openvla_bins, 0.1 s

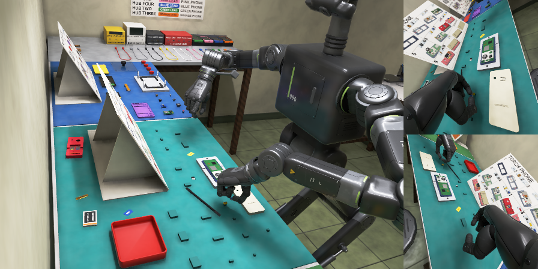R -14 -67 1262, -12 87 47, -45 37 -81, 11, tips 17 28 107, 17 66 108, 6 43 74, -10 40 66, -21 39 59. L 82 189 963, -12 88 47, 81 36 -47, 0, tips 17 -35 106, 19 -55 108, 7 -44 69, -10 -41 61, -21 -40 55. Base. Camera 634, 12 -88 -47

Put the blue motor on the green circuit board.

128 128 128 128 128 128 29 128 128 128 128 128 128 128 128 128 128 128 128 128 128 128 127 123 137 128 125 126 1 128 128 128 128 128 128 128 128 128 128 128 128 128 128 128 128 128 128
